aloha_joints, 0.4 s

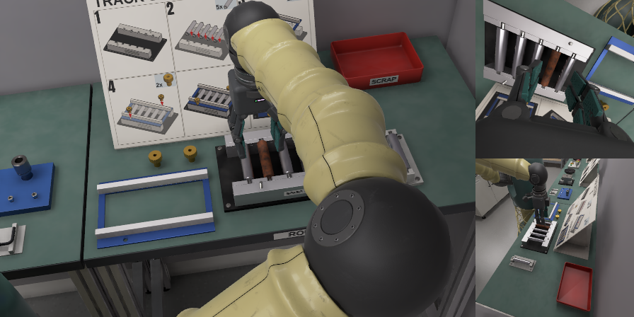R joints 132 23 61 105 126 74 4, 659 23 948, -1 0 -100, -89 46 1, 55. Torso joints 430. Camera 219 -543 1700, 38 55 -74, 77 -63 -7
[2.304, 0.400, 1.070, 1.827, 2.206, 1.286, 0.061, 0.49, 0.430]

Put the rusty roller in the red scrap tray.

[2.300, 0.391, 1.049, 1.808, 2.207, 1.271, 0.121, 0.49, 0.430]
